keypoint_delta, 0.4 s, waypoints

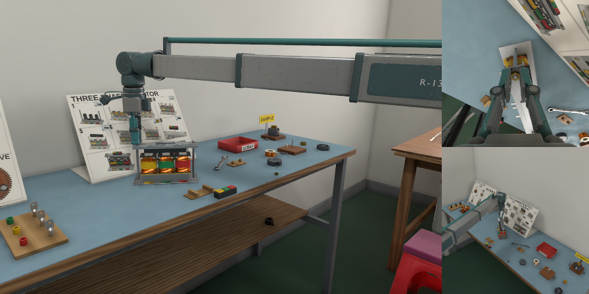R -261 243 990, 0 100 0, 5 0 100, 12. Base. Camera 384, 0 26 97, 100 -1 0

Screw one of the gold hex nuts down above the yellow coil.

R501500500488500487512500513 B500500500
